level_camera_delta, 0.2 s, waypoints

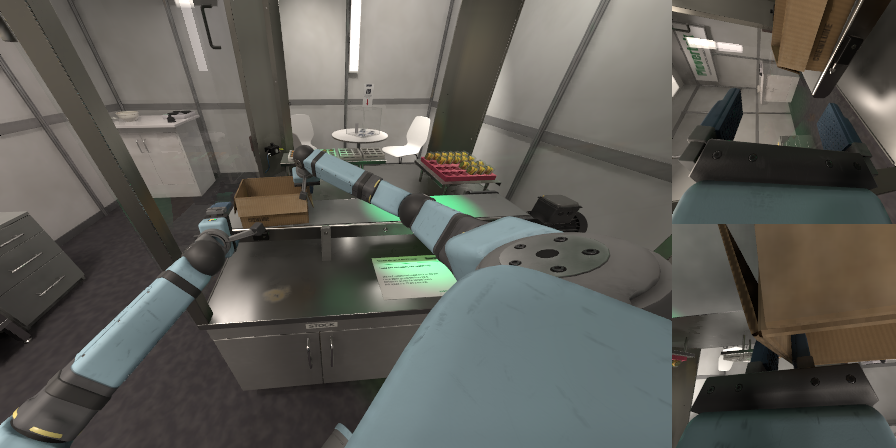R -114 392 815, -6 88 47, -99 2 -16, 18. L -294 345 500, -16 17 97, 3 98 -17, 94. Camera 1318, 0 57 82, 100 0 0

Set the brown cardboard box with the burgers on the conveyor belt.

R500499500500500500482 L500500500500500500500
